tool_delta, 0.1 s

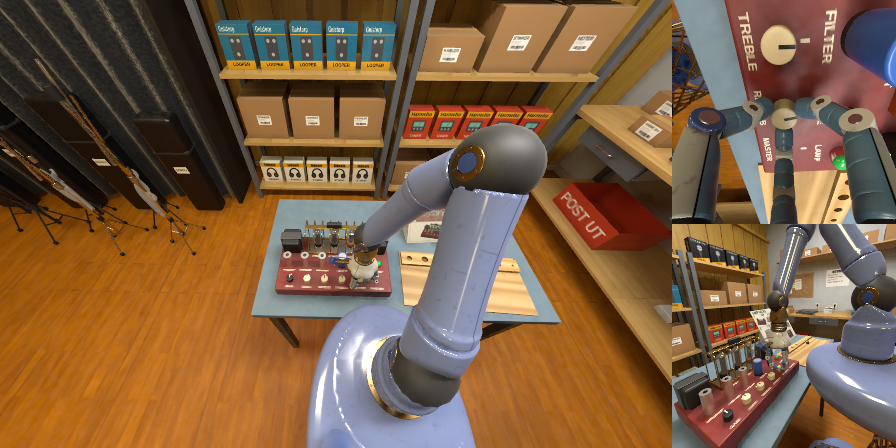R 81 715 320, 0 100 0, 58 0 82, 22, tips 0 -19 147, 16 10 147, -16 9 147. Base. Head 0 52. Camera 794, 0 79 61, 100 0 0

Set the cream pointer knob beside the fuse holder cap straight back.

R500500502500500500482t500511495i487492493m514492493
